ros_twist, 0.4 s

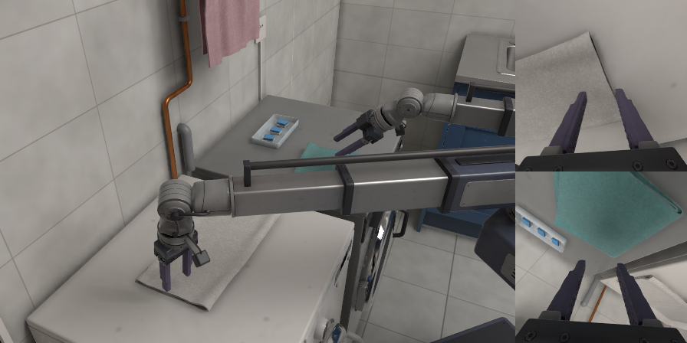R 537 383 973, 50 50 -71, -86 33 -38, 48. L 267 913 906, 16 7 -98, -47 88 -2, 44. Camera -420 965 1633, 78 -27 -56, -34 -94 -1

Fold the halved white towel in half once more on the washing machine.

right_twist: {linear: {x: -0.024, y: -0.154, z: -0.012}, angular: {x: 0.17, y: 0.27, z: -0.31}}
right_gripper: {position: 0.048}
left_twist: {linear: {x: -0.037, y: -0.030, z: -0.005}, angular: {x: -0.33, y: 0.24, z: 0.56}}
left_gripper: {position: 0.044}
